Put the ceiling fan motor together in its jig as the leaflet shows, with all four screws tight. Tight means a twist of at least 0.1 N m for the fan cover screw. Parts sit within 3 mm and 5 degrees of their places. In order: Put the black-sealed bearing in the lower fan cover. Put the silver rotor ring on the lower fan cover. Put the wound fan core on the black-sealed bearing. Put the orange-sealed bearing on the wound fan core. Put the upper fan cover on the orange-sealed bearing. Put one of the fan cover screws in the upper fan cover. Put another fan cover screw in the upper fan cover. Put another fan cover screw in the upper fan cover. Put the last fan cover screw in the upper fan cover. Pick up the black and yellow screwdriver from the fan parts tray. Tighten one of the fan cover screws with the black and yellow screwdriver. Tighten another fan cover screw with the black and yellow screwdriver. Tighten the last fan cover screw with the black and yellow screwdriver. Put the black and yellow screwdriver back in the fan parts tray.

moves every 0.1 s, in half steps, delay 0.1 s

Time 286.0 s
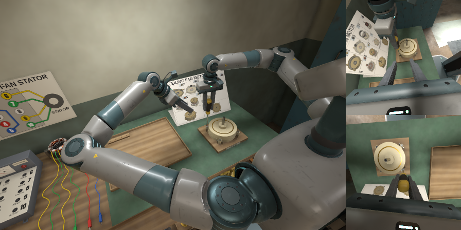C540 R542650441500600499403500477029e626588450 L514629419559576528543500410046e427601333

R501498499500476500500
R501488499
R501470499e500482497
R504454499500498500500e502474496
R507448499498486504500e507474496
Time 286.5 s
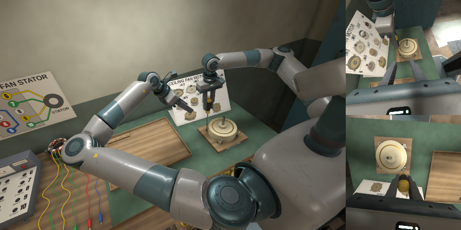C540 R542648441500600499406500466029e626587450 L513629419559576528543500410046e427601333

R510452499498472507500
R510458502498450513500
R511462500497432517500
R507468496498418521500
R503474492501412524500
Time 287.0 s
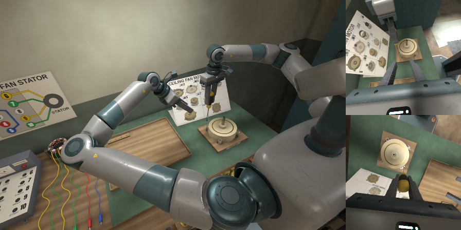C540 R543639441493600496422493438029e631584449 L514629419559576528543500410046e427601333

R496484487502410526500
R492494486505408526500
R488500484507408529500
R488504484512410530500
R488504484514412533500
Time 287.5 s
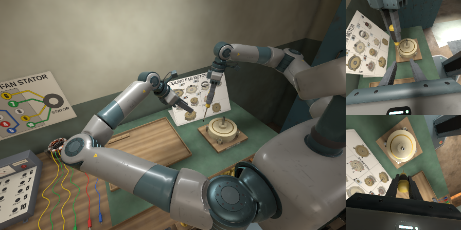C540 R542636439478597490480485403029e638591450 L514629419559576528543500410046e427601333

R489506483517412533500
R486508483520412533500
R486508483523412533500e523548501
R485508484524414535500e520546501
R486508483527416538500e523548498 Le501506504
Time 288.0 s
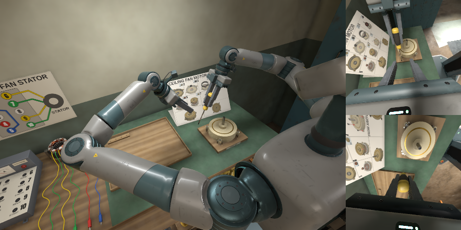C540 R539638435464592484546503411029e643602451 L514629419559576528543500410046e427601333

R486512483530418538500e521556497
R484510482533420541500e523554495
R482512481535420541500
R482512481538422541500
R484512482541424541500
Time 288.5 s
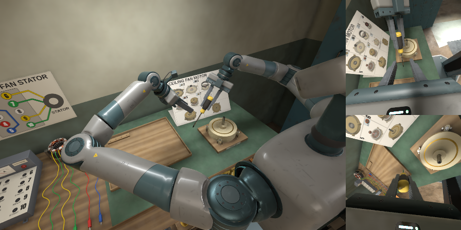C540 R535641432450583477582538458029e649612450 L514629419559576528543500410046e427601333

R482512481542426543500
R484512480541432541500
R485512481538440538500
R489508485533454532500
R492506488525466524500
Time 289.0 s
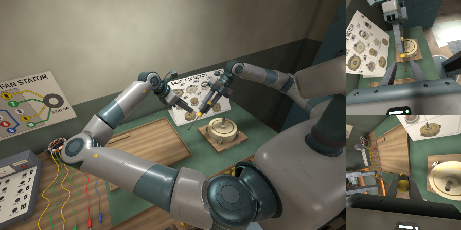C540 R531644428438574472573567515029e652624448 L514629419559576528543500410046e427601333

R495502494516480515500
hold
hold
hold
L515518505
